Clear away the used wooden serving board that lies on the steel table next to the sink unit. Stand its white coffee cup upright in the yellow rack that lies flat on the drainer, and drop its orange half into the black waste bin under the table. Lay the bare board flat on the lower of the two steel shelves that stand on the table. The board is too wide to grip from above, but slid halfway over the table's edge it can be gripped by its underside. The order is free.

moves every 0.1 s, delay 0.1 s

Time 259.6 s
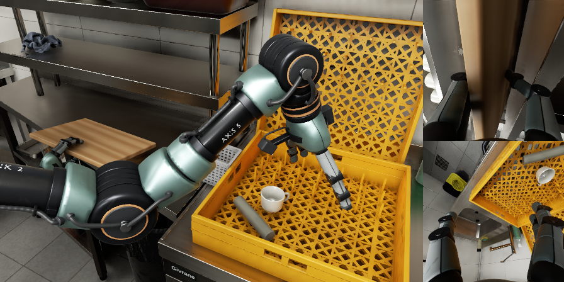C532 R550592369536593511471500596126t500425646i512574647m488574647e467584343 L386655497552477583512597520015t500527646i512495645m488496647e309606433

R499480498e500479499 L500478499e502481500
R499488499e499486499 L500487499e505487500
hold
hold
hold
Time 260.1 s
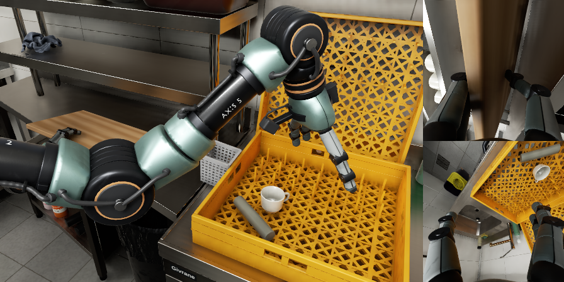C532 R550583369536593511471500596126t500425646i512574647m488574647e467575343 L386647497552477582512597520015t500527646i512495646m488496647e310597433

hold
hold
L499492496504499497500
R499499498 L500487493506499496500
L501480489508499495500
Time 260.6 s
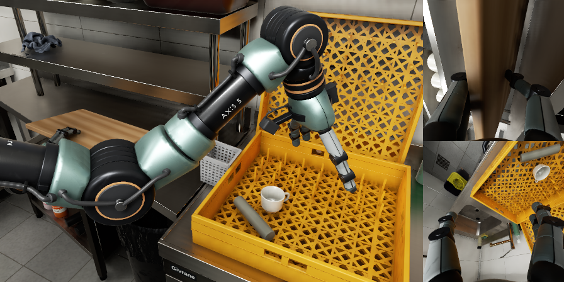C532 R550583369536593511471500596126t500425646i512574647m488574647e467575343 L386645497550474582514597522015t500527646i512495646m488496647e310598433

L501475486509498494500
L502468485510498494500i500512494m500517491
L503463487509498495500
L504458490506498497500
L504455493504498498500
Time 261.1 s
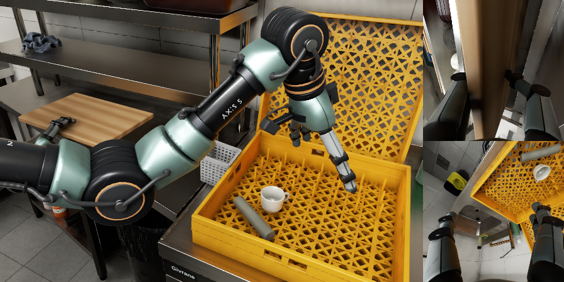C532 R550584369536593511471500596126t500425646i512574647m488574647e467575343 L387630490545460580520592535015t500527646i512495646m488496647e309596428

L505453494
L506451495
L506451495502499499500
L506452496
L508460502502499499500
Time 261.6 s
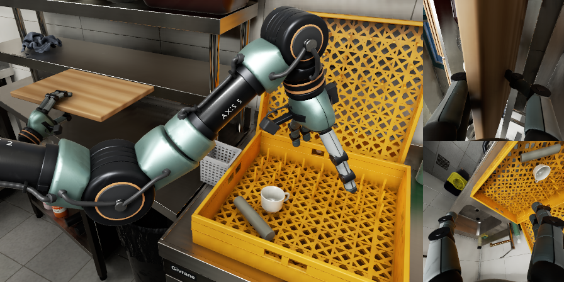C532 R550584369536593511471500596126t500425646i512574647m488574647e467575343 L391605488543459580519591536015t500527646i512495646m488496647e301587424

L511470509
L516483519
L519494528
L521501535
L522505537
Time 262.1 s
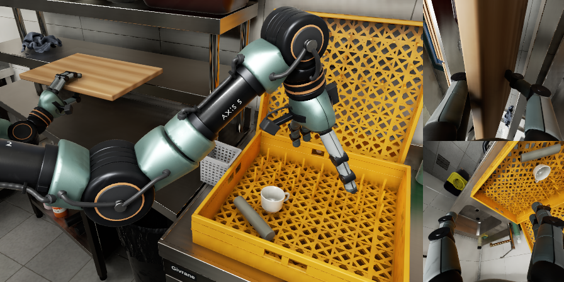C532 R550584369536593511471500596126t500425646i512574647m488574647e467575343 L399595498543458580519591537015t500527646i512495646m488496647e301588438

L521506535501499499500
L520505532
L517504527
L513504523
L510504519
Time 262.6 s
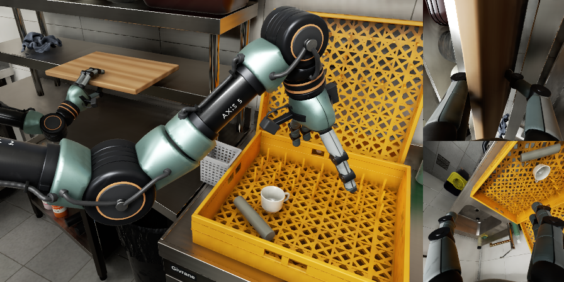C532 R550584369536593511471500596126t500425646i512574647m488574647e467575343 L410600516542458581519591537015t500527646i512495646m488496647e311593462

L508504516
L506504511
L504504507i500512494m500518490
L502504503
L500504500
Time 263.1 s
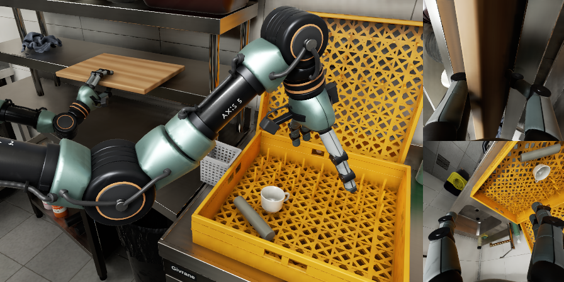C532 R550584369536593511471501596126t500425646i512574647m488574647e467575343 L414603524542459581519591537014t500527646i512495646m488496647e317596467

L499503499
L499501499
L499499498
hold
hold
